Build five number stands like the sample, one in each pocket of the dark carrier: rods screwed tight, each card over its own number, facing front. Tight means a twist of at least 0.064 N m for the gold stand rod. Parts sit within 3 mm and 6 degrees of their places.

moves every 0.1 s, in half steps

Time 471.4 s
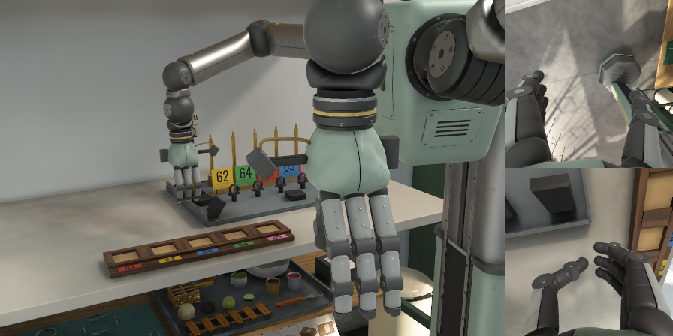C515 R452607573501600497536497407006t500491639i523515644m500515644r477515644e506508619 L522559372500600500486500599126t500576645i523426647m500426647r477426647e593463365

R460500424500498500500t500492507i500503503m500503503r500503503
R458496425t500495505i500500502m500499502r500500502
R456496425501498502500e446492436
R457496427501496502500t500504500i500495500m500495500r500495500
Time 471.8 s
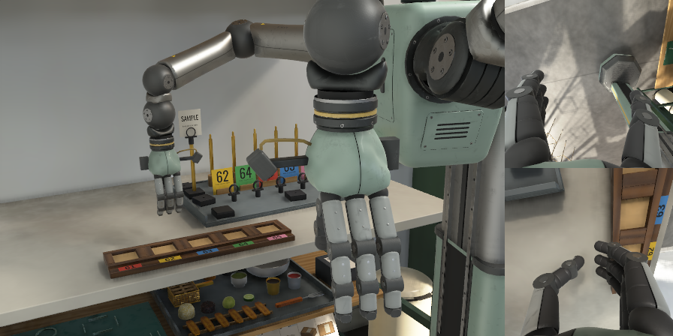C515 R442607557501600497537497407014t500484645i523517647m500516647r477517647e493508606 L522559372500600500486500599126t500576645i523426647m500426647r477426647e593463365

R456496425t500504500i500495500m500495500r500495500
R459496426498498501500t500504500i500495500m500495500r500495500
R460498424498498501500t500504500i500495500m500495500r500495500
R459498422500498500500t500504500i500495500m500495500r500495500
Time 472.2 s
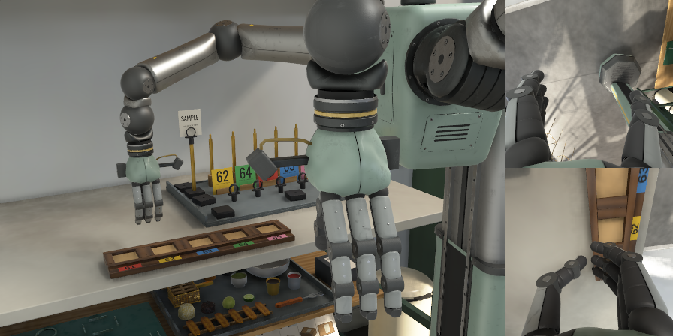C515 R432606540501600497539497408004t500489645i523511647m500510647r477511647e484508590 L522559372500600500486500599126t500576645i523426647m500426647r477426647e594464366

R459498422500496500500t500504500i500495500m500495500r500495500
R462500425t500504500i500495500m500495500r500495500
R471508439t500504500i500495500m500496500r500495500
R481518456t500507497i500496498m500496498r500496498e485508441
